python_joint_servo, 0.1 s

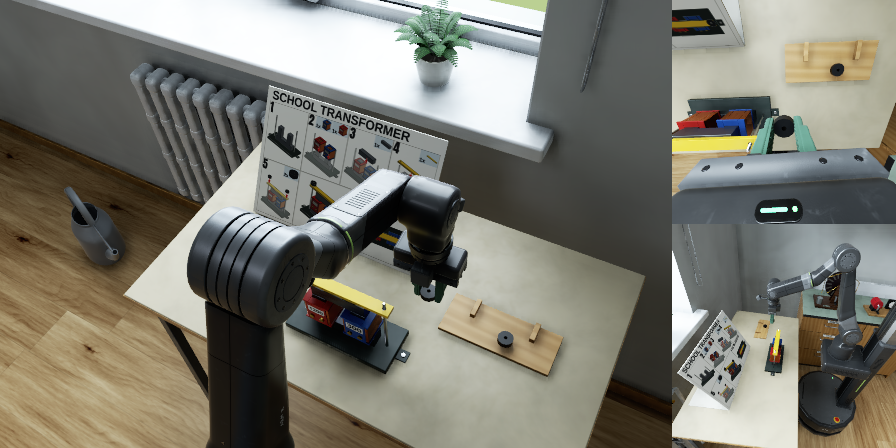R joints -6 30 85 0 65 -2, 544 -12 179, 0 0 -100, 14 -99 0, 27. Torso joints 405. Base. Camera 11 -308 1110, 47 43 -77, 58 -81 -10
arm.servo_j([-0.110, 0.530, 1.480, 0.000, 1.131, -0.030])
arm.gripper.move(0.027)
torso.move(0.405)
base.move(0.000, 0.000, 0.000)

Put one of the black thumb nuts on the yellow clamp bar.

arm.servo_j([-0.161, 0.457, 1.497, -0.007, 1.194, -0.125])
arm.gripper.move(0.001)
